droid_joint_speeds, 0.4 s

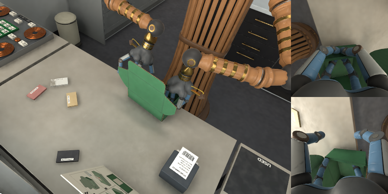R joints 49 68 -113 127 33 -91 -34, 578 -151 75, 42 -12 -90, -41 86 -31, 132, tips 0 -74 179, 73 0 179, -2 78 179, -73 0 179. L joints 47 62 -102 116 50 -89 -72, 598 122 58, 18 1 -98, 78 61 14, 9, tips 0 15 177, 12 2 177, -3 -15 177, -15 -2 176. Torso joints 463. Base. Camera 1225 288 871, -56 -29 -78, -56 82 10

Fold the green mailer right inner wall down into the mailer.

[0.01, 0.07, -0.01, -0.01, 0.07, 0.07, -0.15, 0.39, 0.000, 0.000, 0.000, 0.000, 0.000, 0.000, 0.003, -0.010, -0.001, 0.000, 0.000, 0.000, 0.00, 0.00, 0.00, 0.00, 0.00, 0.00, 0.00, 1.00, 0.000, 0.000, 0.002, 0.000, 0.000, 0.000, 0.000, 0.000, 0.000, 0.000, 0.000, 0.000, 0.000, 0.000, 0.000, 0.000]
